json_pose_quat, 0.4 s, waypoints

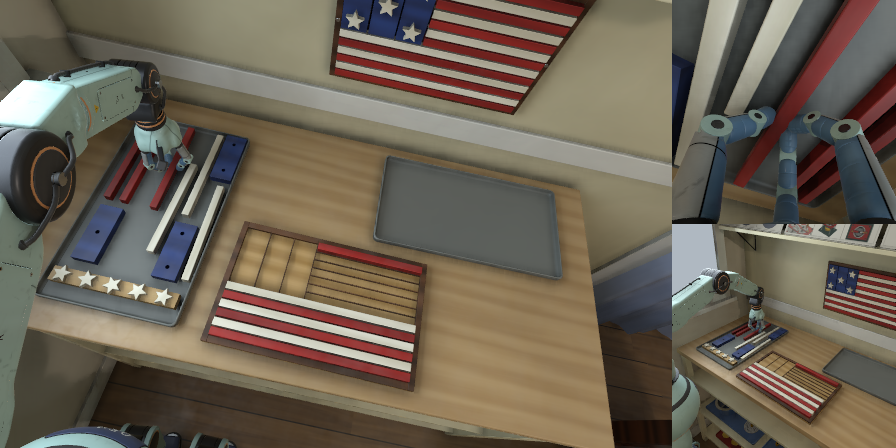R 664 77 862, 1 0 -100, 7 100 0, 10, tips 0 -18 146, 7 9 142, -6 9 142. Base. Camera 160 -308 1647, 47 -3 -88, 14 -99 10
{"arm": {"position": [0.664, 0.077, 0.862], "rotation": [0.003, 0.033, 0.999, 0.000], "gripper": 0.010, "thumb": [0.000, -0.018, 0.146], "index": [0.007, 0.009, 0.142], "middle": [-0.006, 0.009, 0.142]}, "base": [0.000, 0.000, 0.000]}

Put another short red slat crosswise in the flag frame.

{"arm": {"position": [0.660, 0.074, 0.889], "gripper": 0.000, "thumb": [0.000, -0.002, 0.138], "index": [-0.001, -0.001, 0.136], "middle": [0.001, -0.002, 0.136]}}
